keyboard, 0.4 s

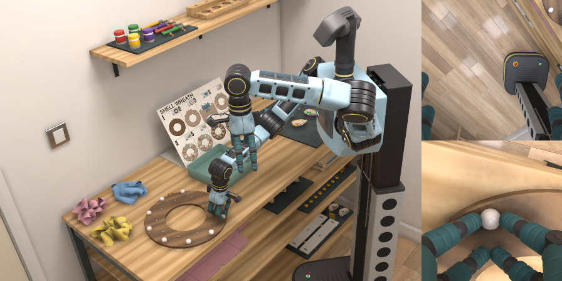R -93 1207 1408, -12 99 7, -51 0 -86, 15, tips 18 -16 131, 19 14 132, -19 5 130, -19 -9 130. L 17 718 1077, 0 100 0, -9 0 100, 112, tips 19 66 131, 19 -66 131, -19 -66 131, -19 66 131. Base. Camera 1242, -5 53 85, 99 10 0

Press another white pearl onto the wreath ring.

R> f3 x14 index 0 -1 -1
